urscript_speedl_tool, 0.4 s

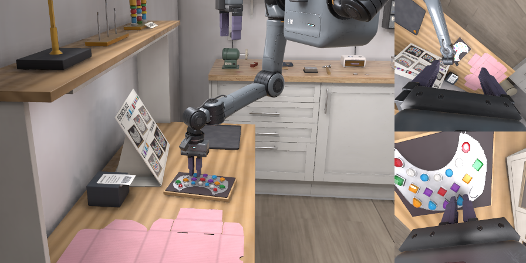R -14 671 1497, 0 100 0, -97 0 25, 17. L 105 170 1472, 0 100 0, 30 0 -95, 94. Base. Camera 709, 0 32 95, 100 1 0

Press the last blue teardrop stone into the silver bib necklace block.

speedl(in_tool([0.000, 0.000, 0.004, 0.00, 0.00, 0.00]), a=5) # right
rq_move(169) # right
speedl(in_tool([0.000, 0.000, 0.000, 0.00, 0.00, 0.00]), a=5) # left
rq_move(0) # left
set_base([0.000, 0.000, 0.000])
